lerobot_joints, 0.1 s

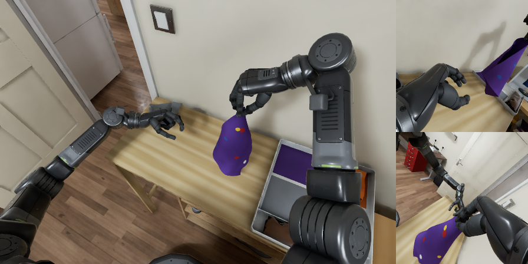R joints 94 9 -45 40 107 -102 -62, 546 -28 1192, -7 25 -97, -25 93 26, 0, tips 16 39 124, 23 47 125, 6 49 125, -10 43 56, -22 42 51. L joints 34 45 -26 86 113 -50 5, 531 186 987, -11 -90 -42, -97 19 -14, 29, tips 15 -25 124, 24 -69 125, 6 -68 125, -10 -40 66, -21 -39 60. Torso joints 311. Base. Camera 182 -123 1613, 50 31 -81, 47 -88 -5
{"right_j1.pos": 93.8, "right_j2.pos": 8.9, "right_j3.pos": -45.2, "right_j4.pos": 40.4, "right_j5.pos": 106.9, "right_j6.pos": -102.4, "right_j7.pos": -62.3, "right_grip.pos": 0, "right_thumb_x.pos": 15.9, "right_thumb_y.pos": 38.9, "right_thumb_z.pos": 123.9, "right_index_x.pos": 23.3, "right_index_y.pos": 47.3, "right_index_z.pos": 124.8, "right_middle_x.pos": 6.2, "right_middle_y.pos": 49.0, "right_middle_z.pos": 124.9, "right_ring_x.pos": -10.1, "right_ring_y.pos": 42.6, "right_ring_z.pos": 55.7, "right_little_x.pos": -21.9, "right_little_y.pos": 41.8, "right_little_z.pos": 51.0, "left_j1.pos": 33.9, "left_j2.pos": 45.3, "left_j3.pos": -25.9, "left_j4.pos": 86.2, "left_j5.pos": 113.0, "left_j6.pos": -50.2, "left_j7.pos": 5.0, "left_grip.pos": 30, "left_thumb_x.pos": 14.9, "left_thumb_y.pos": -25.0, "left_thumb_z.pos": 124.3, "left_index_x.pos": 23.5, "left_index_y.pos": -69.2, "left_index_z.pos": 125.4, "left_middle_x.pos": 6.5, "left_middle_y.pos": -68.4, "left_middle_z.pos": 125.4, "left_ring_x.pos": -9.9, "left_ring_y.pos": -40.0, "left_ring_z.pos": 66.5, "left_little_x.pos": -20.9, "left_little_y.pos": -38.6, "left_little_z.pos": 60.0, "t1.pos": 311.1, "forward.pos": 0.0, "left.pos": 0.0, "turn_left.pos": 0.0}

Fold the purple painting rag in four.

{"right_j1.pos": 94.5, "right_j2.pos": 7.8, "right_j3.pos": -45.2, "right_j4.pos": 38.5, "right_j5.pos": 107.5, "right_j6.pos": -106.0, "right_j7.pos": -66.0, "right_grip.pos": 0, "right_thumb_x.pos": 16.0, "right_thumb_y.pos": 47.9, "right_thumb_z.pos": 121.2, "right_index_x.pos": 22.2, "right_index_y.pos": 44.0, "right_index_z.pos": 123.6, "right_middle_x.pos": 6.1, "right_middle_y.pos": 45.3, "right_middle_z.pos": 123.0, "right_ring_x.pos": -10.2, "right_ring_y.pos": 42.9, "right_ring_z.pos": 55.4, "right_little_x.pos": -21.4, "right_little_y.pos": 41.6, "right_little_z.pos": 51.5, "left_j1.pos": 33.9, "left_j2.pos": 45.4, "left_j3.pos": -25.9, "left_j4.pos": 86.2, "left_j5.pos": 113.0, "left_j6.pos": -50.2, "left_j7.pos": 5.0, "left_grip.pos": 30, "left_thumb_x.pos": 15.1, "left_thumb_y.pos": -24.8, "left_thumb_z.pos": 124.3, "left_index_x.pos": 23.5, "left_index_y.pos": -69.4, "left_index_z.pos": 125.5, "left_middle_x.pos": 6.5, "left_middle_y.pos": -68.5, "left_middle_z.pos": 125.5, "left_ring_x.pos": -9.9, "left_ring_y.pos": -40.0, "left_ring_z.pos": 66.7, "left_little_x.pos": -20.6, "left_little_y.pos": -38.6, "left_little_z.pos": 60.1, "t1.pos": 311.1, "forward.pos": 0.0, "left.pos": 0.0, "turn_left.pos": 0.0}
